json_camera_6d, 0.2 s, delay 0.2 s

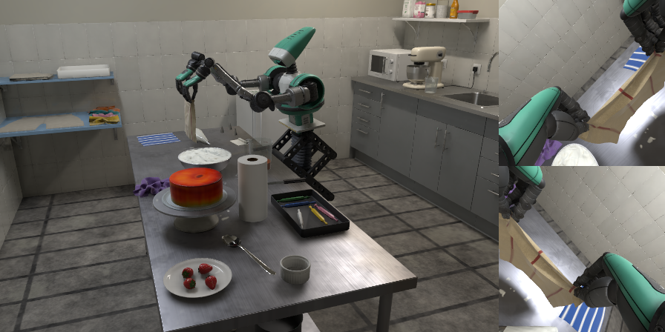R -366 -409 2462, 1 94 34, -83 20 -52, 0, tips 15 41 124, 23 52 126, 3 47 125, -12 47 122, -28 49 109. L -306 -346 2292, 1 94 33, 100 -3 7, 0, tips 13 -41 125, 22 -50 125, 4 -51 125, -12 -47 122, -28 -49 109. Base. Camera 1594, -1 -94 -34
{"right": {"position": [-0.366, -0.409, 2.462], "rotation": [0.557, 0.281, -0.782, -0.831, 0.198, -0.520], "gripper": 0.000, "thumb": [0.015, 0.041, 0.124], "index": [0.023, 0.052, 0.126], "middle": [0.003, 0.047, 0.125], "ring": [-0.012, 0.047, 0.122], "little": [-0.028, 0.049, 0.109]}, "left": {"position": [-0.306, -0.346, 2.292], "rotation": [-0.079, -0.333, 0.940, 0.997, -0.032, 0.072], "gripper": 0.000, "thumb": [0.013, -0.041, 0.125], "index": [0.022, -0.050, 0.125], "middle": [0.004, -0.051, 0.125], "ring": [-0.012, -0.047, 0.122], "little": [-0.028, -0.049, 0.109]}, "base": [0.000, 0.000, 0.000]}

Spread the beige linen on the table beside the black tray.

{"right": {"position": [-0.368, -0.444, 2.450], "rotation": [0.556, 0.283, -0.781, -0.831, 0.198, -0.520], "gripper": 0.000, "thumb": [0.019, 0.076, 0.106], "index": [0.019, 0.030, 0.116], "middle": [0.005, 0.038, 0.121], "ring": [-0.012, 0.048, 0.122], "little": [-0.028, 0.049, 0.109]}, "left": {"position": [-0.308, -0.380, 2.279], "rotation": [-0.079, -0.331, 0.940, 0.997, -0.031, 0.073], "gripper": 0.000, "thumb": [0.019, -0.076, 0.107], "index": [0.018, -0.029, 0.115], "middle": [0.005, -0.041, 0.120], "ring": [-0.012, -0.048, 0.122], "little": [-0.028, -0.050, 0.109]}, "base": [0.000, 0.000, 0.000]}
